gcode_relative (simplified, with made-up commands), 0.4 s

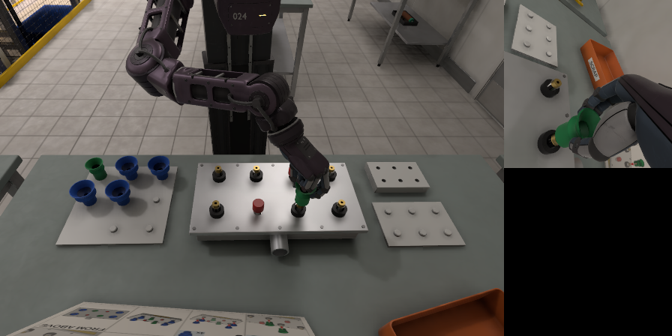R 596 25 145, 11 -2 -99, 69 72 6, 25, tips 12 19 104, 20 56 105, 5 58 106, -8 35 49, -18 34 45. Base. Camera 914 -160 583, -65 15 -74, 19 98 3

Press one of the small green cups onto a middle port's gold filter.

G91 G1 X0.0 Y0.0 Z0.0 A0.0 B0.0 C0.0 S10.5
M100 (thumb) -0.1 -2.1 0.9
M100 (index) 0.2 1.5 0.7
M100 (middle) 0.3 1.6 -0.1
M100 (ring) 0.0 0.0 1.5
